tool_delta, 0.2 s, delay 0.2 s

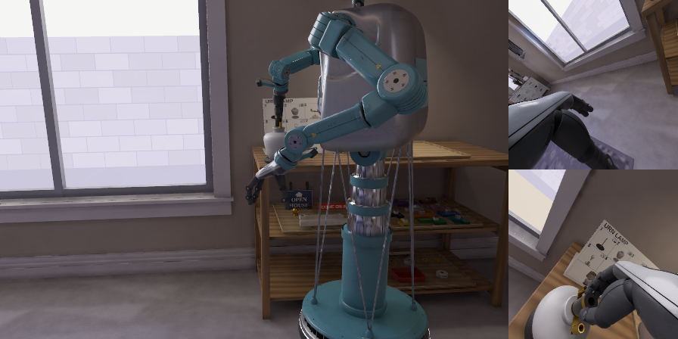R 103 155 1738, -1 100 0, 16 0 99, 21, tips 14 27 125, 24 63 125, 7 63 125. L 39 350 1110, 0 100 0, 84 0 -54, 96, tips 15 12 123, 21 -106 124, 4 -106 125. Base. Camera 1097, 0 22 98, 100 2 0

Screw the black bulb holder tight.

R500501501499499527505t500497500i500503500m500503500 L500499500
